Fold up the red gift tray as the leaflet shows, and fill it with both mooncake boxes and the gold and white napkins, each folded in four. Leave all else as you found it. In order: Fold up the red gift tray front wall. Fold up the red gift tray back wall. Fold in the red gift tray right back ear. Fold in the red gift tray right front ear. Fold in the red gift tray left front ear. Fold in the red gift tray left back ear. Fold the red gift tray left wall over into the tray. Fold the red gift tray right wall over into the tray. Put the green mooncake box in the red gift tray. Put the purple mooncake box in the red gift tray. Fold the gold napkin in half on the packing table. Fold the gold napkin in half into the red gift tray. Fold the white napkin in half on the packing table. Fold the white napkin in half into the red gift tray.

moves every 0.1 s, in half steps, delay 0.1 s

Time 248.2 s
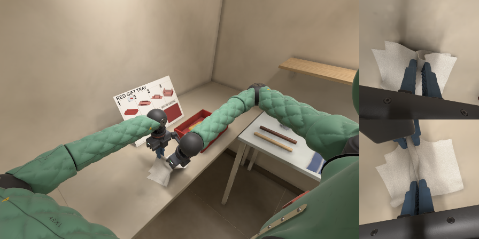C536 R497667386467589530568500573003e606606454 L483667400505600496568499573011e406600301

hold
hold
hold
hold
R502516496 L500516498e503508506
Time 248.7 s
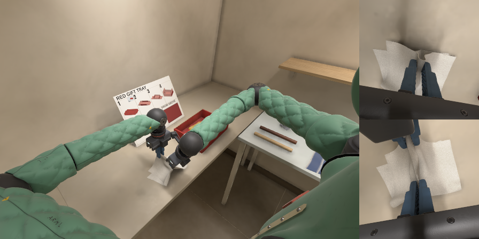C536 R497667386467589530568500573003e606606454 L483667400505600496569499573011e406600301

R502534496 L500536496
R502544496 L500546498
R502542496 L500542498
R502536496e500520496 L502536500
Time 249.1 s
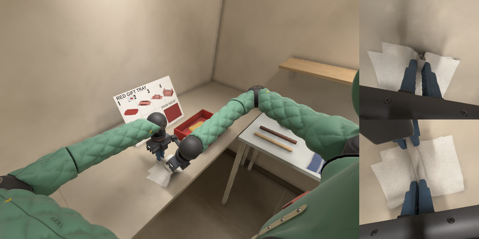C536 R497672386467589530568500573003e606609453 L483673399505600496569499573011e406602301

R504528498 L502528500
R504520498 L500518500
R504514498 L500512498
hold
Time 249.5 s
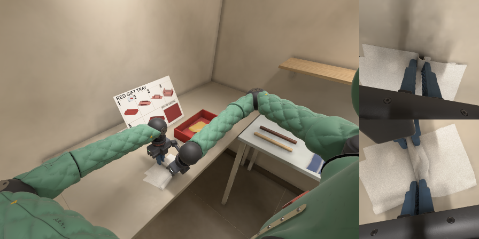C536 R497679386467589531568500573003e607613453 L483679399505600496569499573011e406605301

hold
hold
hold
R502502498 L500500500
R502504498500500500507 L500502500500500502514
